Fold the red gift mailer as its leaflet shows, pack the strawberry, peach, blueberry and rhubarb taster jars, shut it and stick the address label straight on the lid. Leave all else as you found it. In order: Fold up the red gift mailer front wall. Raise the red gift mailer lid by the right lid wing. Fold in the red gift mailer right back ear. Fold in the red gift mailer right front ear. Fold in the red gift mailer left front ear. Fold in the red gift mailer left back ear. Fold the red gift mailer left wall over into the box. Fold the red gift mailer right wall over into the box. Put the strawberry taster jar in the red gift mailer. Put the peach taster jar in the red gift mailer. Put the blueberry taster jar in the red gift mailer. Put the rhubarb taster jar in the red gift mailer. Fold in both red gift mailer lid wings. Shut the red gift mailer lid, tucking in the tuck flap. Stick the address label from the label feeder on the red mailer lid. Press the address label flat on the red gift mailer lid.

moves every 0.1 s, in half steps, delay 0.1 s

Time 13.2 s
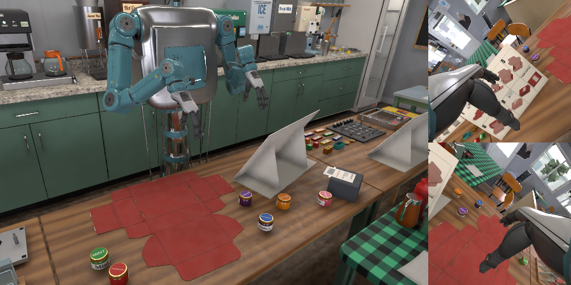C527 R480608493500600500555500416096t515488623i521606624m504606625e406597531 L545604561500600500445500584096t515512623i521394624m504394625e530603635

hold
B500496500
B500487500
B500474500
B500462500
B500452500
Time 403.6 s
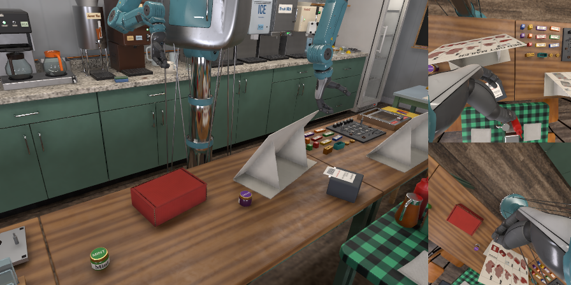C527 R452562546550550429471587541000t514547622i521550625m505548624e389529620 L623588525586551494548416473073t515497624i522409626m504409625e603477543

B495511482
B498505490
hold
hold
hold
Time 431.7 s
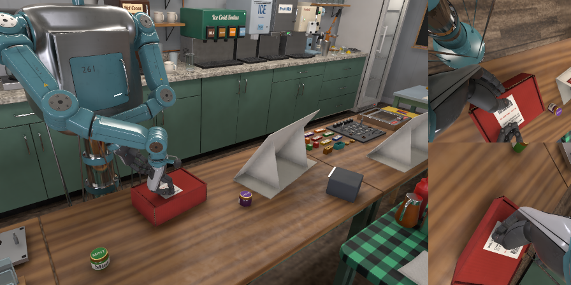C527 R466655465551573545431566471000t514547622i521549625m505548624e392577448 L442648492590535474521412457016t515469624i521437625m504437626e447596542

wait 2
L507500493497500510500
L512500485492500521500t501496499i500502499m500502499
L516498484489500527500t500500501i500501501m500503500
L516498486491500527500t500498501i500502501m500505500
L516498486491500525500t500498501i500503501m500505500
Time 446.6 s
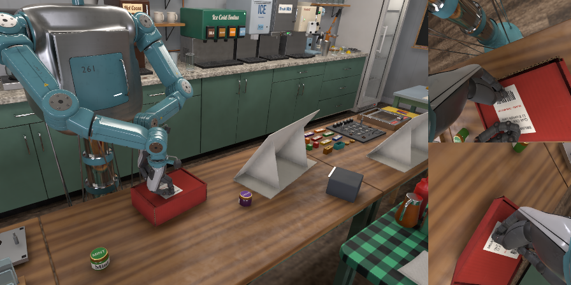C527 R466656465551573545431566471000t513547622i521548624m505548624e392577448 L451656482554574461571435475000t514450622i522454623m504452624e464593557

Lt504481490
hold
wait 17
R500502500 L504500502
R500498500 L504490504
R498492502 L505474507t504482491
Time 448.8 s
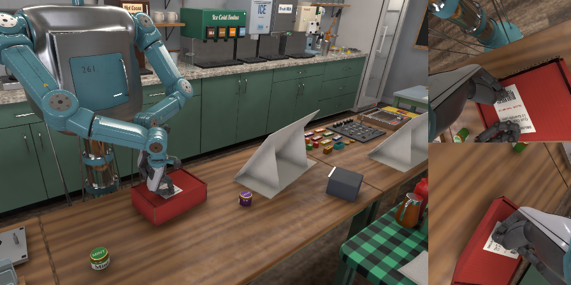C527 R466656465551573545431566471000t514547622i521548625m505548624e392577448 L451656482554575461571435475000t514449622i522454623m505451625e464593556

R495488506 L505456511m500508496
R489488511 L510442519t503491496i498506497m500502498
R484492516 L515432528t502501500i499500499m500500499
R480496520 L526428537t501516503i499488502m500492501
R477500524 L533428546t501512503i499493502m500497501
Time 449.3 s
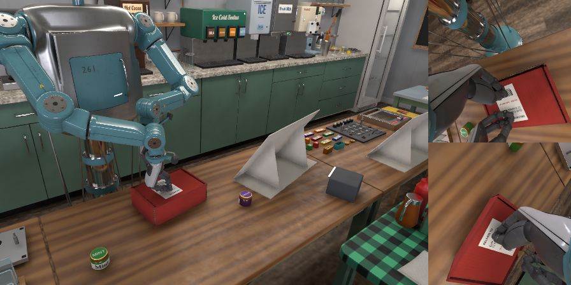C527 R463653468551573545431566471000t514547622i521549625m505548624e390578445 L454642487555574461571435474000t514449621i522453624m504449624e469590560

R477506524 L541434551t502517504i500489502m500492501
R482510520 L543442553t502514504i500492502m500495501
R488512515 L543454551t502519504i501487502m500491501
R493512509 L542462545t503523504i501486502m500492500
R496512504 L536472536t501519501i499483500m500484500
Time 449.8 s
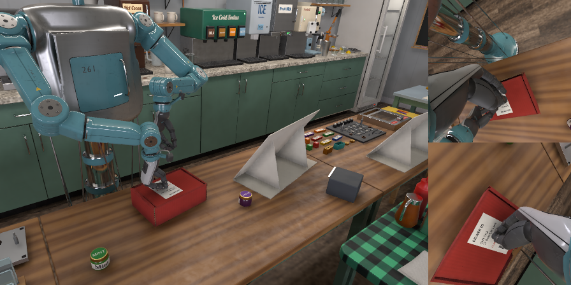C527 R459655473551573545431566471000t514547622i521549625m505548624e386580444 L465627500555574461571435475008t514465624i522441625m504440625e479582573

R500508500 L529480527t500518500i499481500m500483500
R500506500 L520488518t500518500i499480500m500481500
R502508500 L513494509t500518500i500482500m500482500
L508498503t500518500i500482500m500482500
Lt501515500i500483500m500482500
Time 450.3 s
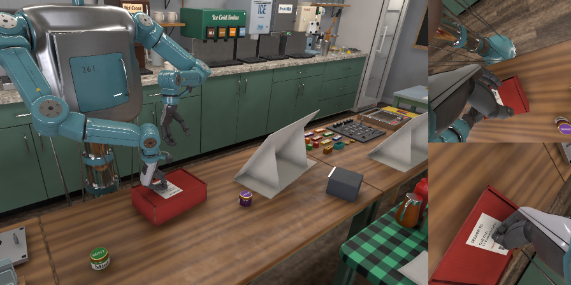C527 R459656473551573545431566471000t513547622i521548624m505548624e386581444 L470623505555574461571434474065t515493625i521413625m504413625e483577580

Lt501516498i500485499m500483500
hold
Lm500495500
hold
hold
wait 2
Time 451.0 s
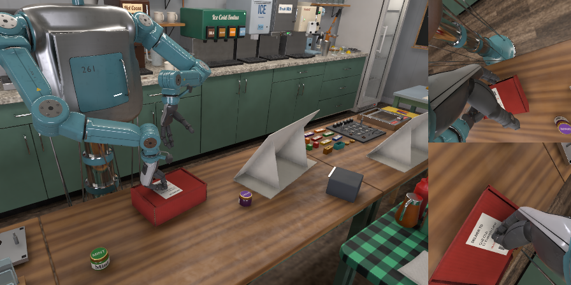C527 R459656473551573545431566471000t513547622i521548624m505548624e386581444 L470623505555574462571434474096t516512623i521394624m504393625e483577580

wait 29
R502506500
R504504502
R506504503
R508504505
R507504507
R507504509
hold
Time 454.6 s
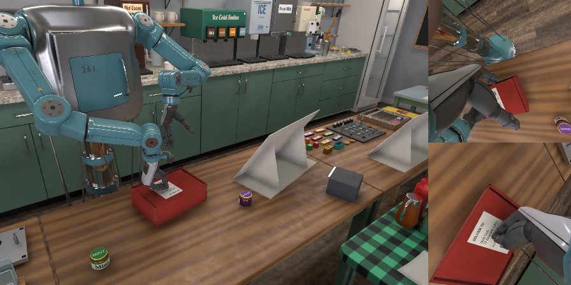C527 R460656474551573545431566471000t514547622i521548624m505548624e387581445 L470623505555574462571435474096t516512623i521394624m504393625e483577580

hold
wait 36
R500496500
R498484498
R494464495
R489448493t505521489i498483491
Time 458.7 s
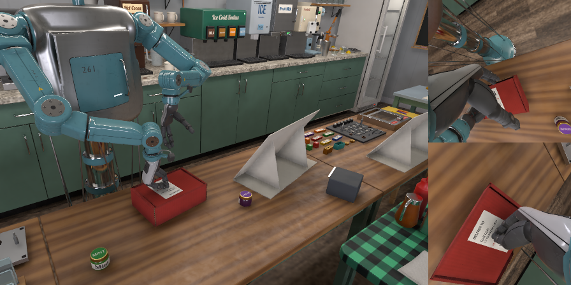C527 R460655474551573545431566471000t514547622i521549625m505548624e387580445 L471623505555574462571435474096t516512623i521394624m504393625e483577580

R477434490t504512494i498490495m500499498
R463426488t502502499i499498498m500502499
R447422484t502487503i500508500m500508501
R438422479502500500500t502491503i501504500m500506501
R432430475t501486502i500508500m500509501
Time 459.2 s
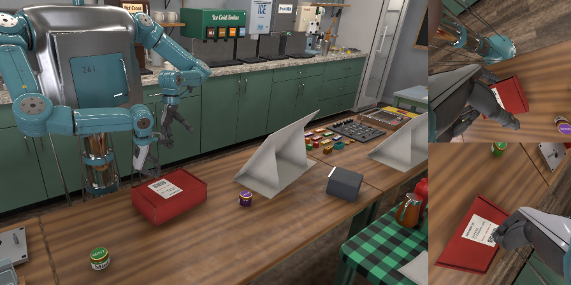C527 R452638471551573545431566471000t514546622i521553625m505551624e379576433 L471623505555574462571435474096t516512623i521394624m504393625e483577580

R430438473t500495501i500503501m500504501
R430448473t500492500i500507500m500508500
R432456473t500489500i500511500m500512500
R442468476t500485500i500515500m500516500
R456480481t500483500i500517500m500517500
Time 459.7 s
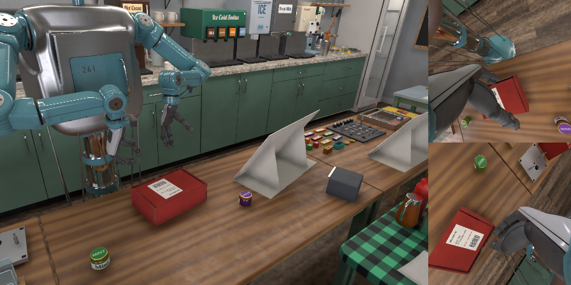C527 R434622465552573545431567471020t515530624i521564625m505564625e363570421 L471623505555574462571435474096t516512623i521394624m504393625e483577580

R469490487t500482500i500517500m500517500
R481494490t500482500i500517500m500517500
R491496493t500482500i500517500m500517500
Rt501485500i500516500m500517500
Rt500486499i500511500m500514500
